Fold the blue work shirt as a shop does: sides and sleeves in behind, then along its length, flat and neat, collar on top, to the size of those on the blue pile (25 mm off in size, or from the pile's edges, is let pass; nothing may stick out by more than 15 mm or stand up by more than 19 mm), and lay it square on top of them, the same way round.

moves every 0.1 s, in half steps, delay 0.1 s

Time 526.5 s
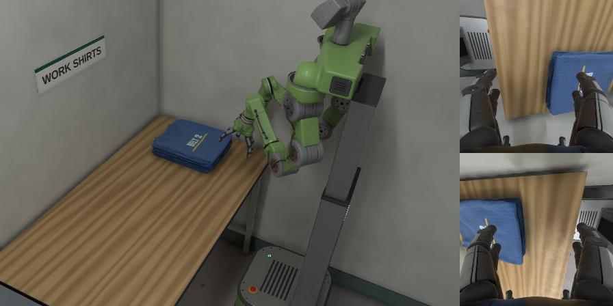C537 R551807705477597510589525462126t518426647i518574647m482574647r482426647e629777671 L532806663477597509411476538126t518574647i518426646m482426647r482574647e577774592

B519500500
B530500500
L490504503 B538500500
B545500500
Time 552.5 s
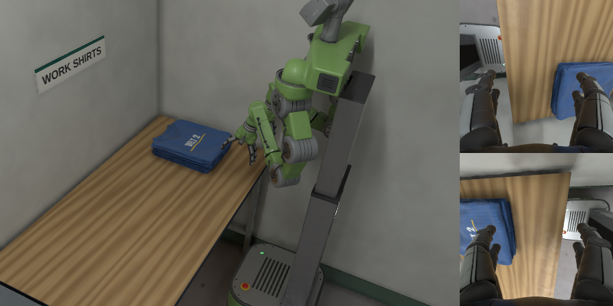C537 R560809701479597509590523462126t518426647i518574646m482574647r482426646e640772665 L535807648478597509411476538126t518573647i518426647m482426647r482574647e575774576

hold
hold
hold
hold
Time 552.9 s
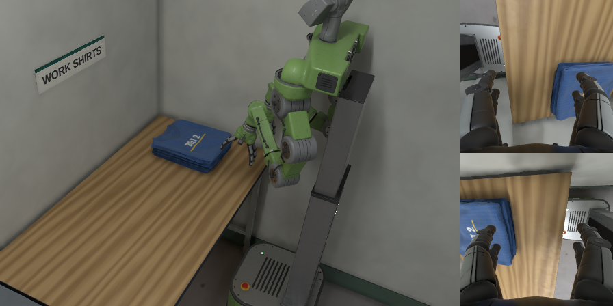C537 R560809701479597509590523462126t518426647i518574646m482574647r482426646e640772665 L535807648478597509411476538126t518573647i518426647m482426647r482574647e575774576

hold
hold
hold
hold
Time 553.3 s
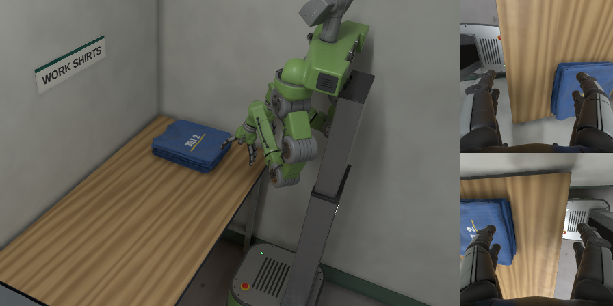C537 R560809701479597509590523462126t518426647i518574646m482574647r482426646e640772665 L535807648478597509411476538126t518573647i518426647m482426647r482574647e575774576

done
